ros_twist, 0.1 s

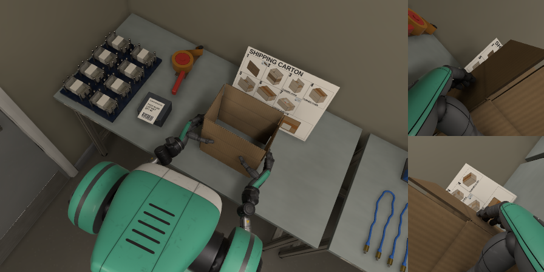R 463 -149 987, 74 67 -2, 67 -74 -1, 96, tips 15 -12 122, 22 107 123, 5 106 125, -12 107 121, -27 102 103. L 486 61 984, 52 -85 -4, -85 -52 2, 96, tips 15 12 122, 21 -104 124, 4 -106 125, -12 -107 122, -28 -104 102. Base. Camera -67 -82 2122, 41 12 -91, 44 -90 8

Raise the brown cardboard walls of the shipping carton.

right_twist: {linear: {x: -0.004, y: -0.002, z: -0.008}, angular: {x: 0.00, y: 0.00, z: 0.00}}
right_gripper: {position: 0.088}
right_thumb: {thumb_x: 0.000, thumb_y: 0.000, thumb_z: 0.000}
right_index: {index_x: 0.000, index_y: 0.000, index_z: 0.000}
right_middle: {middle_x: 0.000, middle_y: 0.000, middle_z: 0.000}
right_ring: {ring_x: 0.000, ring_y: 0.000, ring_z: 0.000}
right_little: {little_x: 0.000, little_y: 0.000, little_z: 0.000}
left_twist: {linear: {x: -0.004, y: -0.001, z: -0.006}, angular: {x: -0.02, y: -0.05, z: 0.01}}
left_gripper: {position: 0.088}
left_thumb: {thumb_x: 0.000, thumb_y: 0.000, thumb_z: 0.000}
left_index: {index_x: 0.000, index_y: 0.000, index_z: 0.000}
left_middle: {middle_x: 0.000, middle_y: 0.000, middle_z: 0.000}
left_ring: {ring_x: 0.000, ring_y: 0.000, ring_z: 0.000}
left_little: {little_x: 0.000, little_y: 0.000, little_z: 0.000}
cmd_vel: {linear: {x: 0.000, y: 0.000}, angular: {z: 0.00}}
